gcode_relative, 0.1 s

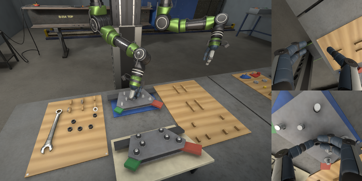R 454 -77 39, 0 0 -100, -77 64 0, 10, tips 0 -15 129, 12 10 130, -12 15 130. L 349 452 164, -1 0 -100, 83 -56 0, 55, tips 0 37 146, 12 -35 146, -12 -36 146. Base. Camera 969 -243 537, -74 24 -63, 28 96 4

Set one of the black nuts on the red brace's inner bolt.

T1 G91 G1 X0.0 Y0.0 Z0.0 A0.0 B0.0 C0.0 S6.3
T1 M100 (middle) 0.0 1.1 0.8
T2 G91 G1 X0.0 Y0.0 Z0.0 A0.0 B0.0 C0.0 S55.5
